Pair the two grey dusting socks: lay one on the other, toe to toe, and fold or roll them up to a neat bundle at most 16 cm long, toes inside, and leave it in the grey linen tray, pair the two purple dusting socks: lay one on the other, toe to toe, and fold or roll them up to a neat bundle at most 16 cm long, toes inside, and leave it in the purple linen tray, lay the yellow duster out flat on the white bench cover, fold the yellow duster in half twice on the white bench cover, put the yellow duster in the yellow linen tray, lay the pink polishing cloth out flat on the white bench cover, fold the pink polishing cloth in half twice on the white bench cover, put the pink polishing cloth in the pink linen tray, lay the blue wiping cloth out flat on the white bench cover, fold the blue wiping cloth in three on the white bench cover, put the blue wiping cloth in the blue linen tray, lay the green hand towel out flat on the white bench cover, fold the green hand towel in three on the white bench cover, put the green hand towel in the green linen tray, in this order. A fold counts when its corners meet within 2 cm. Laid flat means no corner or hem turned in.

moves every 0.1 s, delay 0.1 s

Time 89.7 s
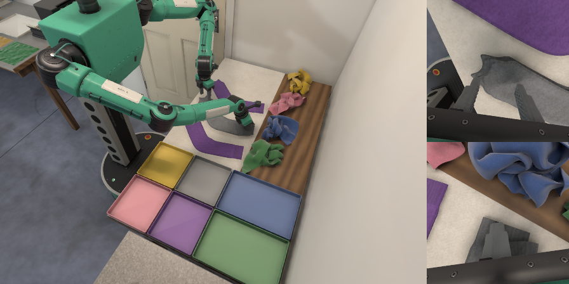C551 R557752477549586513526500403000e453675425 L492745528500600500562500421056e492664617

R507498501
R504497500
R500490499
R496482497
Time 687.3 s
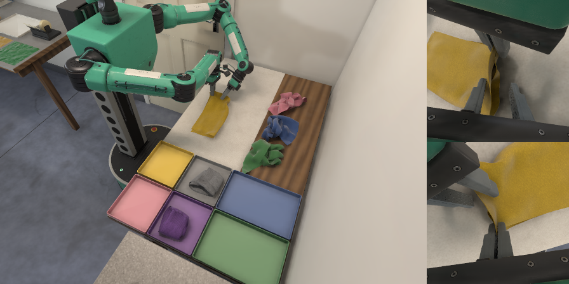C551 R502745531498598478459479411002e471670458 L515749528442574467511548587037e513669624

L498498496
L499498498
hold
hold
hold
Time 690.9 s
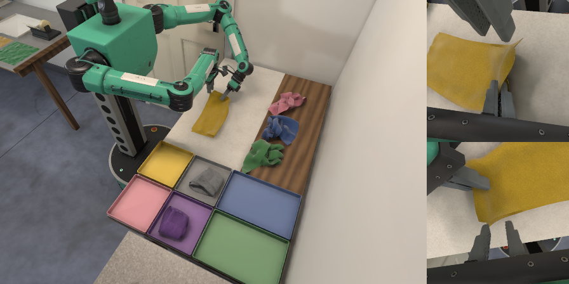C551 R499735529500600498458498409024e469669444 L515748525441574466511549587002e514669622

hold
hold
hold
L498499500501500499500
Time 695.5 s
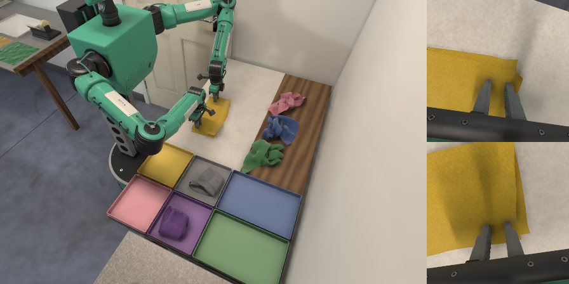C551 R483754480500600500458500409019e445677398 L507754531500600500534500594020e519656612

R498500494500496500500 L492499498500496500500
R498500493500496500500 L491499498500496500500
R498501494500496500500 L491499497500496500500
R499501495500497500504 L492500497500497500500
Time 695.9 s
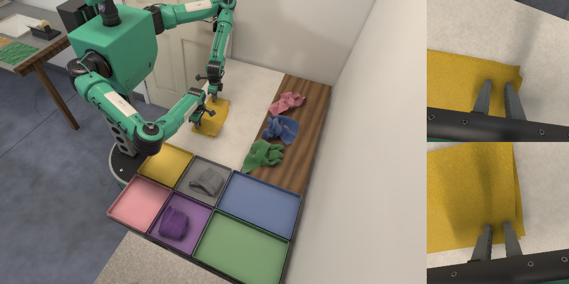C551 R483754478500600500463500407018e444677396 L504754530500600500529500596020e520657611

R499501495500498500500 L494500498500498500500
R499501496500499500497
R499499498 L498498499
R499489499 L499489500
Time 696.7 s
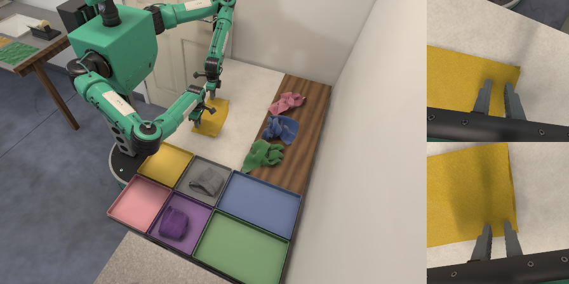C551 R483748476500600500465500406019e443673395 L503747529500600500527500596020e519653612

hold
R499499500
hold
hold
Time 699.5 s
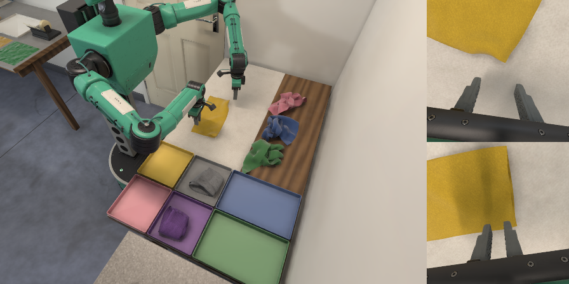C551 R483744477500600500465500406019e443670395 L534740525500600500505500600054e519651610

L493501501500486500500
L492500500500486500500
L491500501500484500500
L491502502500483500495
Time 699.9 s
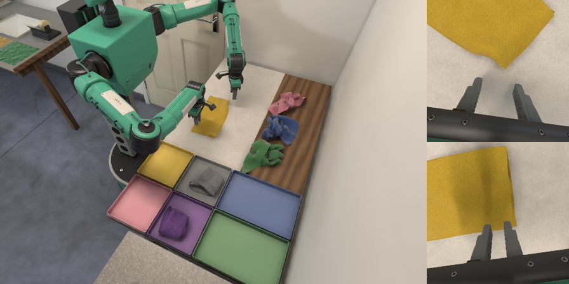C551 R483743477500600500465500406019e443671394 L531741525500600500481500598050e519650611

L491503501501482500500
L491503500501482500500
L491502500500482500500
L491502502500482500496
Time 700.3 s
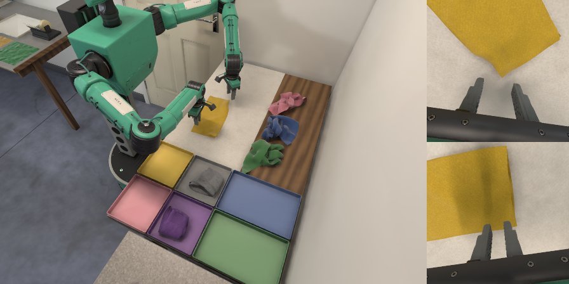C551 R483744477500600500465500406019e443671394 L528742525500600500459500591045e519651611

L491504502500481500500e501500499
L492505501500481500500
L492505500500481500500
L492505501500481500500
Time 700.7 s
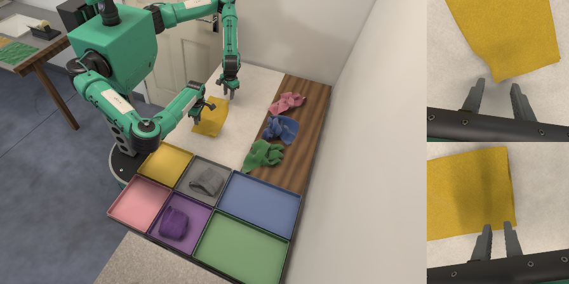C551 R483744477500600500465500406019e443670395 L524745526500600500433500574041e519652611

L493504501500481500500
L493505501500482500497
L493506500500482500500
L494506500500483499500e501502498
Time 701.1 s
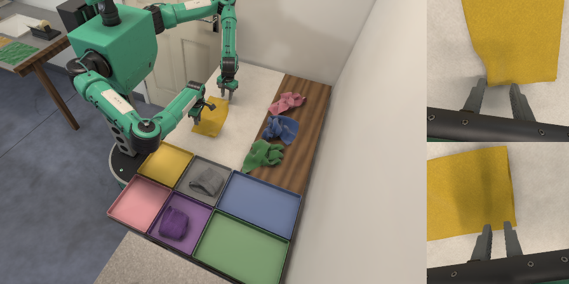C551 R483744477500600500465500406019e443670395 L522747527500600500415500553038e519654612

L494505501500485499500
L495505501500489500500
L496505500500493500500
L496506500500496500500
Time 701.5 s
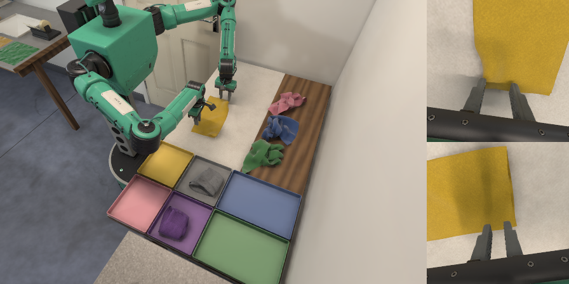C551 R483743477500600500465500406019e443671394 L520749527500600500408500539038e519655611

L496505500500497500500
L497505500500497500500
L497505500
L497505501
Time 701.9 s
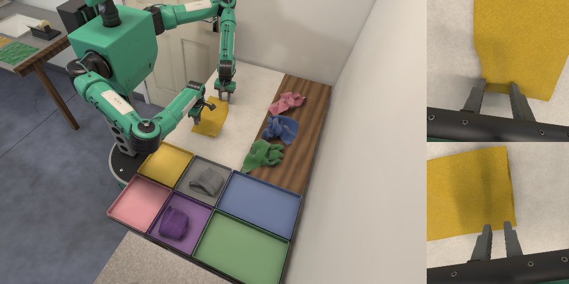C551 R483743477500600500465500406019e443671394 L519751527501600500406501535038e520656611

L498506501
L498508501
L497508501
L498506501
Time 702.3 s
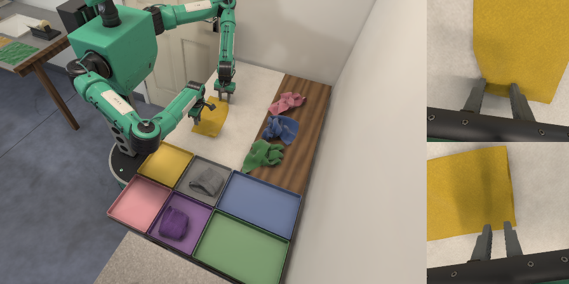C551 R483744477500600500465500406019e443671394 L519754527500600500406501535038e520658610

hold
hold
hold
hold
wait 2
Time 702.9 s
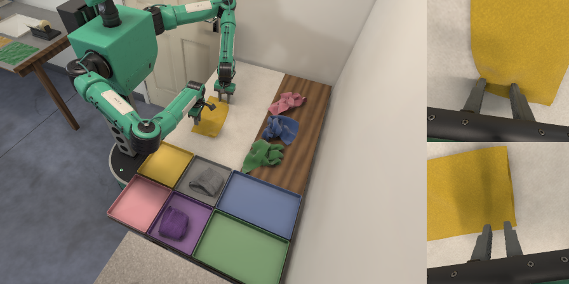C551 R483744477500600500465500406019e443671394 L519754527500600500406500535038e520658610

hold
L499499500500500500497
L498499500
L498499500500500500497
L498499500
L498499501500500500497
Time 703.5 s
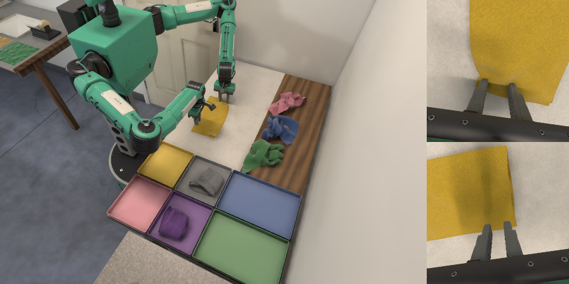C551 R483744477500600500465500406019e443671394 L519754527500600500406500535032e520658611

L497499501
L497499500500500500497
L497499500
hold
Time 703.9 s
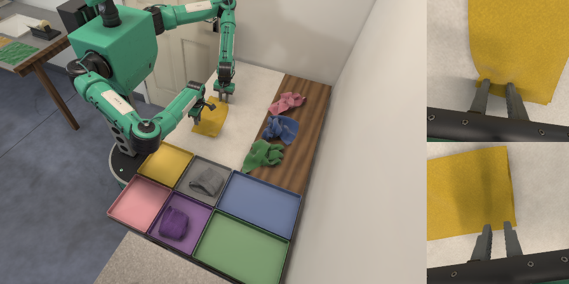C551 R483744477500600500465500406019e443671394 L518754527500600500406500535026e520658611

L498500501
L498500501500500499497
L497500501
L497499501501500500497
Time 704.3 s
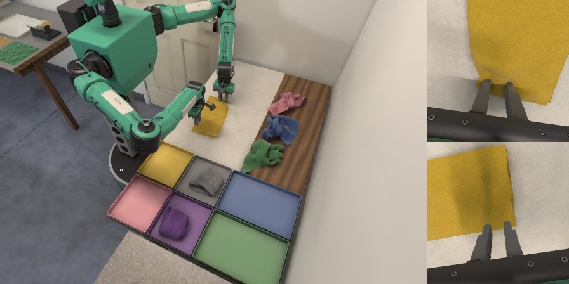C551 R483744477500600500465500406019e443671394 L518754527500600500406500535023e520658611

hold
L498500500500500500497
L497500500
L497500500500500500497
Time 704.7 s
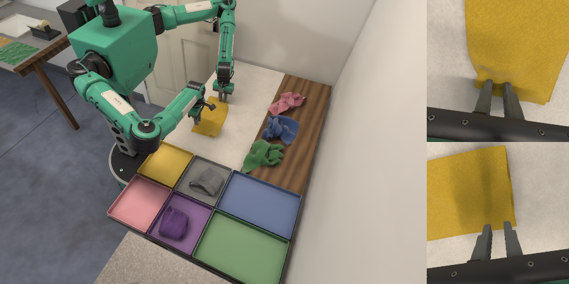C551 R483744477500600500465500406019e443671394 L517754528500600500406500535017e520658611

hold
L498500500
L497499500
L497499501500500500497
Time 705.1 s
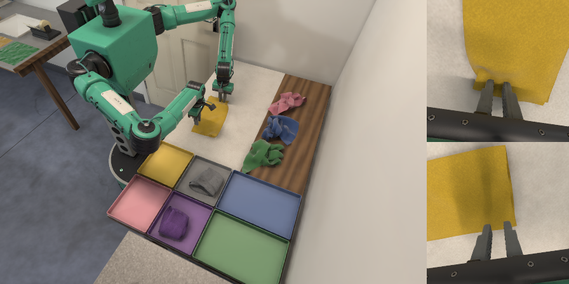C551 R483744477500600500465500406019e443671394 L516754528500600500406500535014e520658611

hold
L498500500500500500497
hold
L498499500
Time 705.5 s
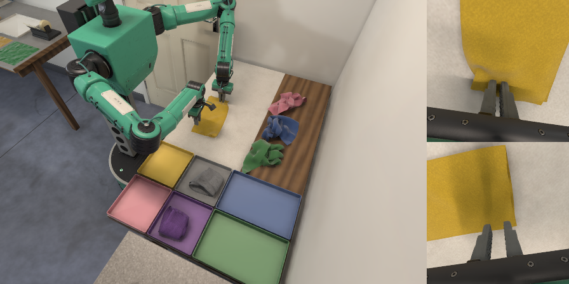C551 R483743477500600500465500406019e443671394 L516754528500600500406500535007e519658611

hold
L498500500
hold
L498499500
hold
L499500500500500500497
hold
L499499500500500500506
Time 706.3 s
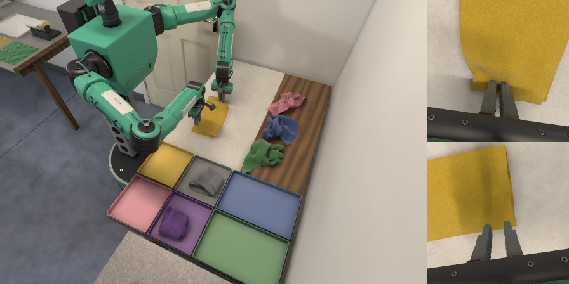C551 R483744477500600500465500406019e443671394 L516754528500600500406500535000e519658611

hold
hold
hold
hold
hold
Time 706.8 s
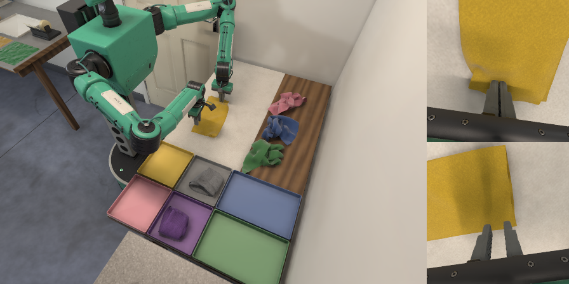C551 R483744477500600500465500406019e443671394 L516754528500600500406499535004e519658612

L499500500500500499497
hold
L498499500500500500507
hold
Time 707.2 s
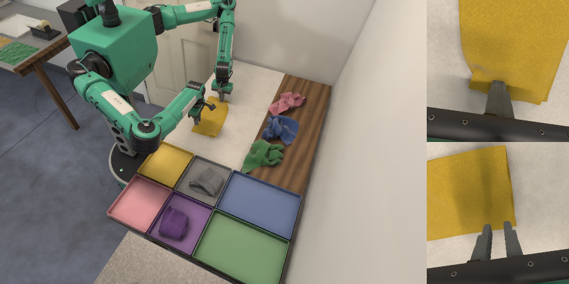C551 R483743477500600500465500406019e443671394 L516754528500600500406500535001e519658612

L499500500500500500497
hold
hold
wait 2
L499495499
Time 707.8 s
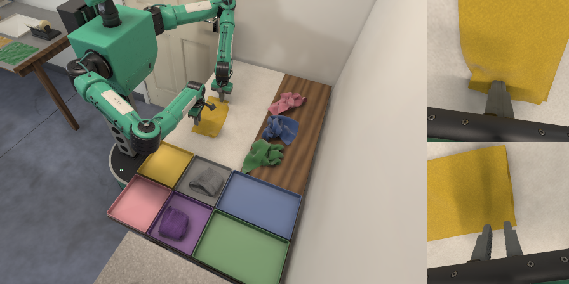C551 R483744477500600500465500406019e443671394 L515754528500600500406500535000e519658612

L499491500
L499487500e500491500
L500484500
L500485499
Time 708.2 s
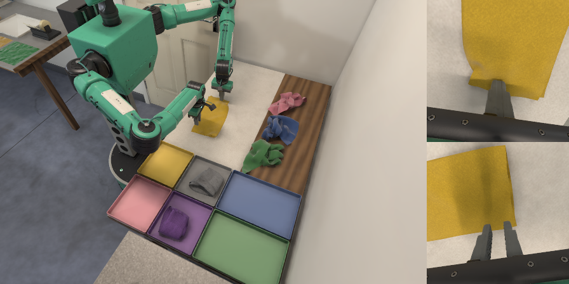C551 R483743477500600500465500406019e443670395 L515751528500600500406500535000e519657612

L499489500
L499493500
hold
hold
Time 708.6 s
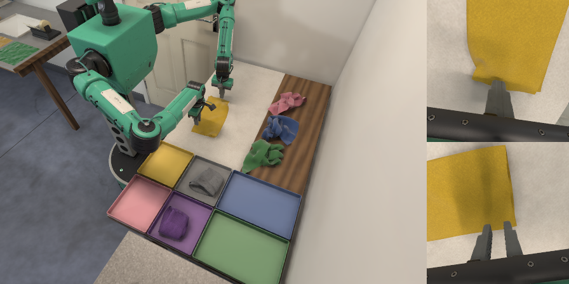C551 R483744477500600500465500406019e443670395 L516747528500600500406500535000e519654613

L496500500500500500515
L494502501500500500530
L492504502
L491506503500499500520
L490507503
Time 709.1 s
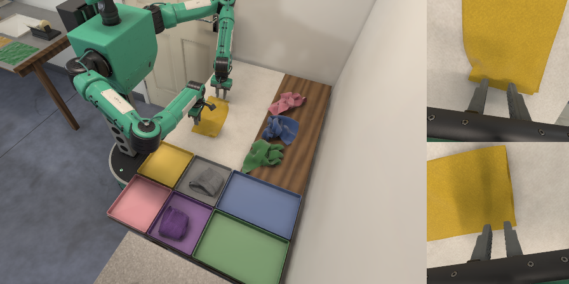C551 R483744477500600500465500406019e443670395 L514748529500600500406500535030e519655613

L490508502
L491508501
L493509501500499500500
L495508501
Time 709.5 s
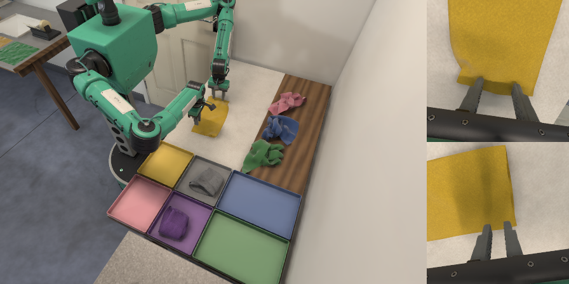C551 R483744477500600500465500406019e443670395 L510752530500600500406500534045e519657613

L498506500
L499503500
L498501500500500500493
L497500500
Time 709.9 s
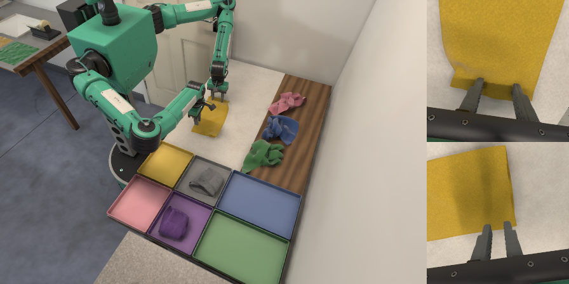C551 R483743477500600500465500406019e443670395 L509754530500600500406500533045e519658613

L496500500500500500490
L495500501
L495500502500500500494
L495501502
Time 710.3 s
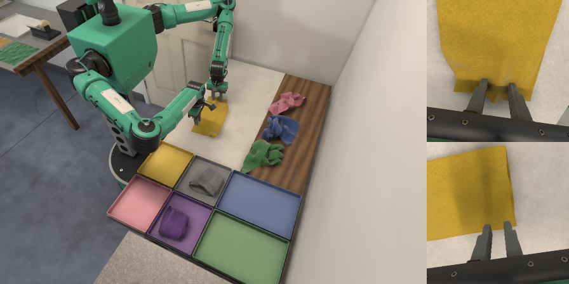C551 R483744477500600500465500406019e443670395 L509754530500600500406500533032e519659613

L495501501500500500493
L495500501
L495501502501500500494
L495501502
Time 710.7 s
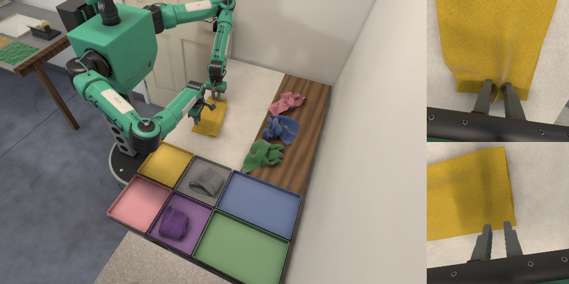C551 R483744477500600500465500406019e443670395 L507754530500600500406500533020e519659614

L495501502500500500496
L495501502
L495501502500500501497
L495501502
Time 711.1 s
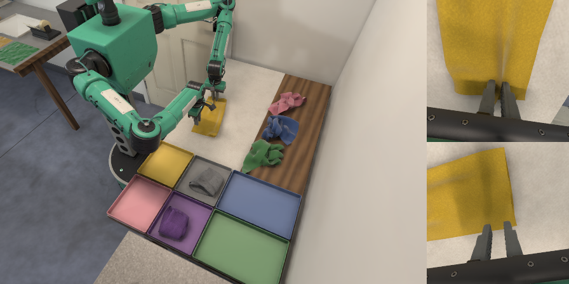C551 R483744477500600500465500406019e443670395 L506754531500600500406501533004e518659614

L496501501501500500504
Re500502500 L497501501e501498496
hold
L498501500500500501497
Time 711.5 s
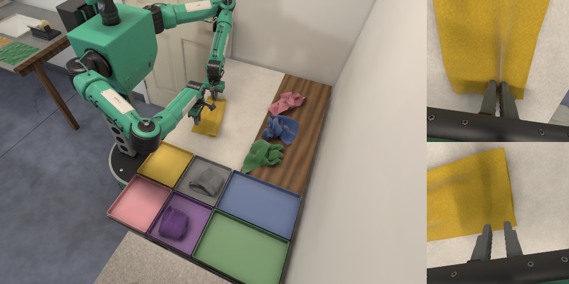C551 R483744477500600500465500406019e443670395 L505754531500600500406500533007e519659614

hold
L498501501500500500506
hold
L499501500
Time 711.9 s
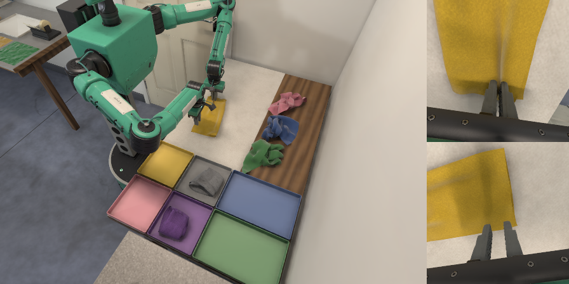C551 R483743477500600500465500406019e443670395 L505754532500600500406500533006e519658614

hold
hold
L500501500500500500504
L501501500500500500509
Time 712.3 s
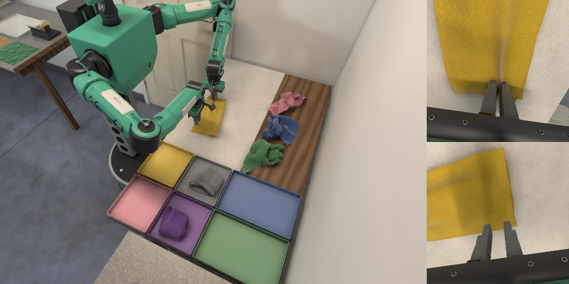C551 R483744477500600500465500406019e443670395 L505754532500600500406500533010e519658614

L502501499
L502501499500500500506
L503501499
L503501499500500500507
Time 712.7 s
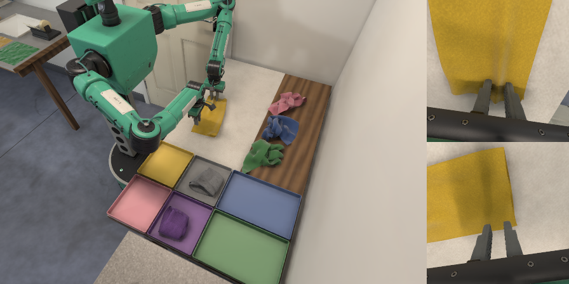C551 R483743477500600500465500406019e443670395 L505754531500600500406500533021e519658614

L503501499
L503501499500500500506
L504501499
L503501499500500500506
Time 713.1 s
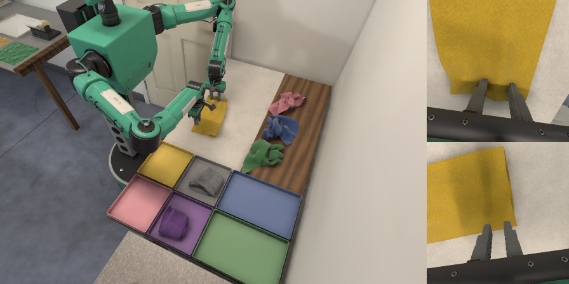C551 R483743477500600500465500406019e443670395 L506754531500600500406500533033e519658613

L503501498
L503501498500500500508
L504501498
L504500498
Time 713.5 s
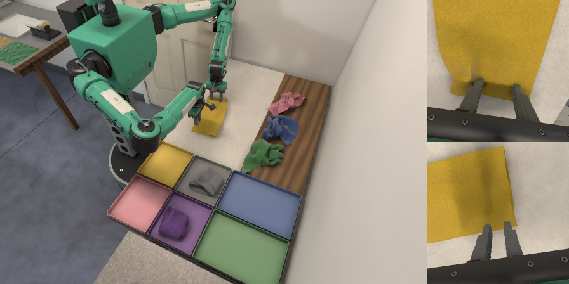C551 R483744477500600500465500406019e443670395 L508754531500600500406500533046e519658613

hold
hold
hold
L500493500
L501486500
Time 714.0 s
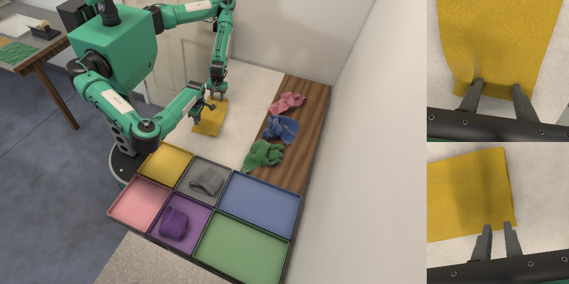C551 R483743477500600500465500406019e443670395 L508754530500600500406500533046e519658613

L502479500
L503476500
L504477500e498487503
L504482500
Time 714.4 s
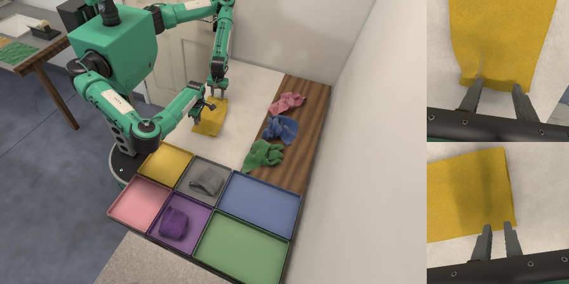C551 R483743477500600500465500406019e443670395 L510747530500600500406500533046e518655615

L502490500
L500496500
hold
hold
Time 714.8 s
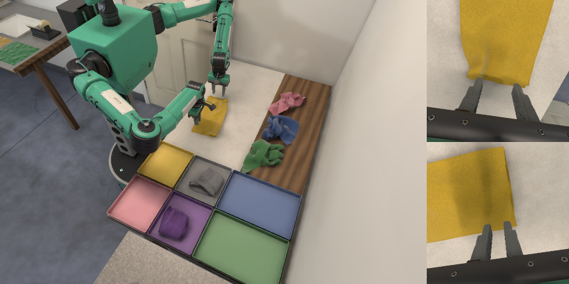C551 R483744477500600500465500406019e443670395 L511742530500600500406500533046e517652616

L500503499500500500485
L500508498500500500470
L501513498
L501514498500500499483
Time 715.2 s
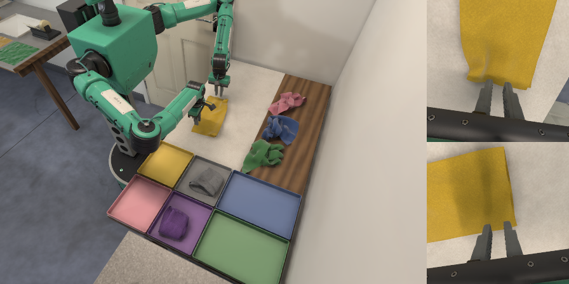C551 R483743477500600500465500406019e443670395 L511745530500600500406500533016e518653616

L501513498
L501510497
L503508497
L507507496
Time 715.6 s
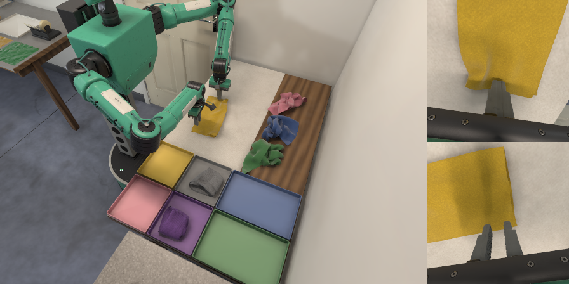C551 R483744477500600500465500406019e443670395 L512750529500600500406500533000e519656613

L510505496
L510504496
L511502496
L512501496
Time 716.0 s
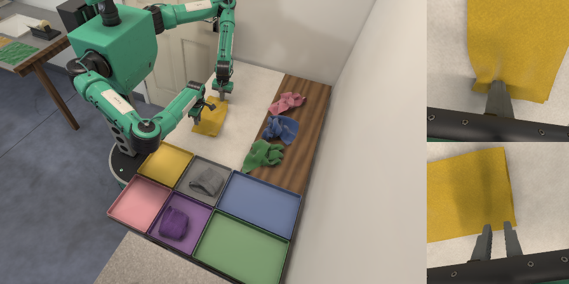C551 R483744477500600500465500406019e443670395 L517753528500600500406500533000e519657612

L513500495e503498491
L513500495
L513499494500500500500
L513500495
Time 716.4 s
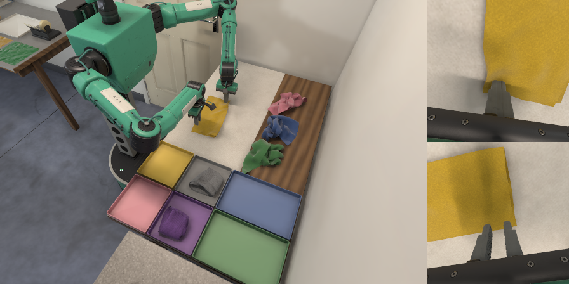C551 R483743477500600500465500406019e443669395 L523753526500600500406500533000e520656609

L514499495
L514498496
L512493496
L508488497
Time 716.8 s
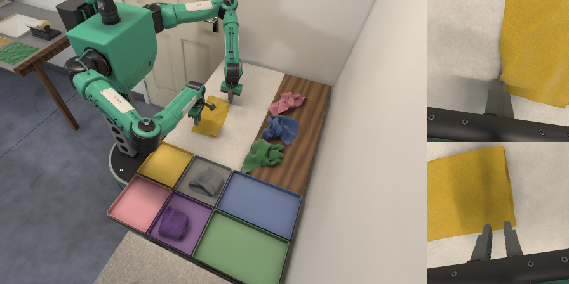C551 R483744477500600500465500406019e443670395 L529753524500600500406500533000e521657607

L505485498
L503485500
L501485501
L500486501
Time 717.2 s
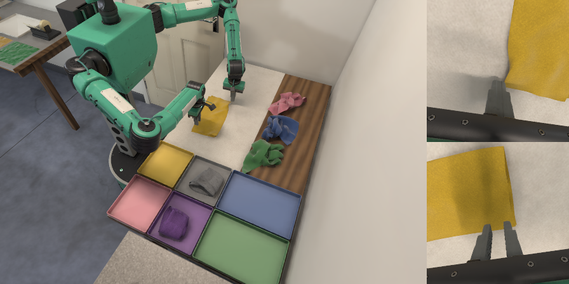C551 R483744477500600500465500406019e443669395 L531747523500600500406500533000e521654608

L499487501
L499488501
L499492500
hold
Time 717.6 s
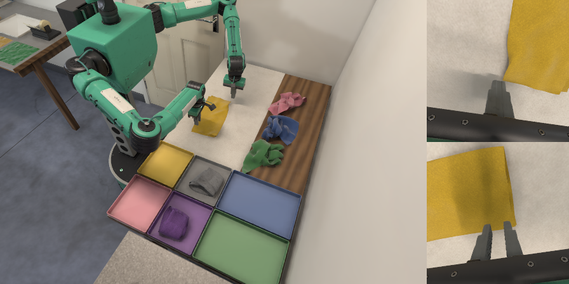C551 R483744477500600500465500406019e443669395 L531742524500600500406500533000e520653609

L499499500
L499499500
L498499500500499500500
L495498501500495500500
L492498502500490500500
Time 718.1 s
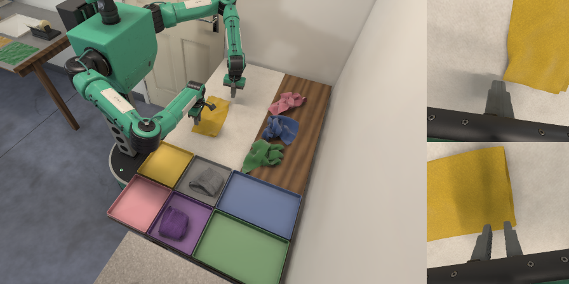C551 R483744477500600500465500406019e443669395 L531742524500600500405500531000e520653610

L490498503500487500500
L490498504500486500500
L489498504500485500500
L488498504500485500500
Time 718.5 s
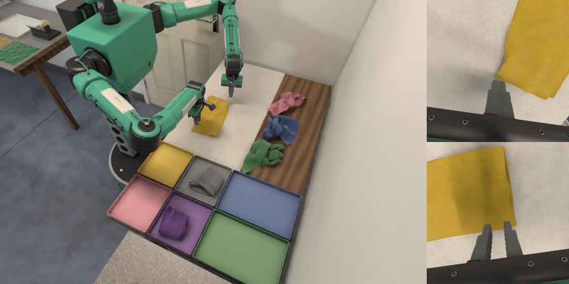C551 R483744477500600500465500406019e443669395 L527742525500600500401500511000e519653612

L488499504500484500500
L488499504500484500500e499499502
L487499504500483500500
L487499504500482500500
